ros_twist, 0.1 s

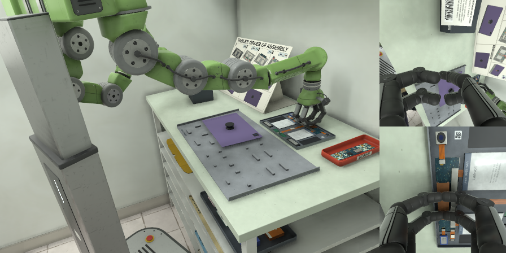R 654 -423 8, 1 0 -100, -90 43 -1, 0, tips 18 -6 130, 18 5 130, -18 6 131, -18 -6 131. L 471 131 179, 35 -34 -87, 75 -45 48, 0, tips 0 0 147, 18 -11 108, -18 -11 108, -18 11 109. Base. Camera -306 -848 540, 58 68 -45, 72 -68 -12

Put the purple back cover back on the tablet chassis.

right_twist: {linear: {x: -0.032, y: 0.016, z: 0.105}, angular: {x: 0.00, y: 0.00, z: 0.00}}
right_gripper: {position: 0.000}
right_thumb: {thumb_x: 0.000, thumb_y: 0.000, thumb_z: 0.000}
right_index: {index_x: 0.000, index_y: 0.000, index_z: 0.000}
right_middle: {middle_x: 0.000, middle_y: 0.000, middle_z: 0.000}
right_ring: {ring_x: 0.000, ring_y: 0.000, ring_z: 0.000}
left_twist: {linear: {x: 0.000, y: 0.000, z: 0.000}, angular: {x: 0.00, y: 0.00, z: 0.00}}
left_gripper: {position: 0.000}
left_thumb: {thumb_x: 0.000, thumb_y: 0.000, thumb_z: 0.000}
left_index: {index_x: 0.000, index_y: 0.000, index_z: 0.000}
left_middle: {middle_x: 0.000, middle_y: 0.000, middle_z: 0.000}
left_ring: {ring_x: 0.000, ring_y: 0.000, ring_z: 0.000}
cmd_vel: {linear: {x: 0.000, y: 0.000}, angular: {z: 0.00}}
